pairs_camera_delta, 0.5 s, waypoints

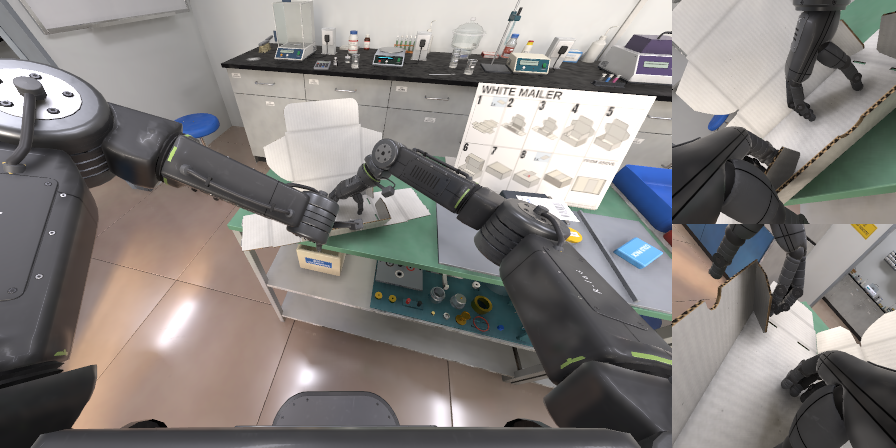R 29 -37 649, -1 66 75, -100 -2 1, 65, tips 13 1 105, 17 78 105, 3 79 105, -11 79 102, -23 79 90. L -49 28 551, -1 64 77, 24 75 -62, 63, tips 13 -5 107, 17 -77 107, 3 -85 106, -10 -82 102, -23 -82 89. Base. Head 0 48. Camera 1273, 0 -67 -74

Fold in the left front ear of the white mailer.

R: position x=+1 y=+8 z=+9 rotation rx=-0.5 ry=+0.4 rz=-0.2 grip=-15 thumb thumb_x=+1 thumb_y=+7 thumb_z=+1 index index_x=+0 index_y=+0 index_z=+0 middle middle_x=-1 middle_y=-2 middle_z=+2 ring ring_x=+0 ring_y=+0 ring_z=+0 little little_x=+0 little_y=+1 little_z=-1 | L: position x=+3 y=-12 z=+7 rotation rx=+1.4 ry=-0.2 rz=+0.1 grip=-15 thumb thumb_x=+0 thumb_y=-12 thumb_z=+0 index index_x=+0 index_y=+5 index_z=+0 middle middle_x=+0 middle_y=+3 middle_z=+0 ring ring_x=+0 ring_y=+0 ring_z=+0 little little_x=+0 little_y=+0 little_z=+0 | base forward=+0 left=+0 turn_left=+0.0 | head pan=-0.1 tilt=+0.0
